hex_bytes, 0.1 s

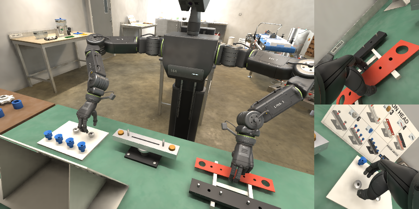R -275 475 599, 0 100 0, -44 0 -90, 41, tips 12 12 104, 20 66 105, 6 66 105, -9 34 55, -18 33 50. L 302 514 413, -1 100 0, 36 0 93, 46, tips 13 -10 104, 20 -69 106, 5 -69 105, -8 -34 51, -18 -33 47. Base. Camera 537, 2 50 87, 100 -5 0

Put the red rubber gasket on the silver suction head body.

8008008008008008007D48008008008008008008008008008008008008008008008057FE7DE8008008009C68008008008008008008008008008008008008008007F2800800800
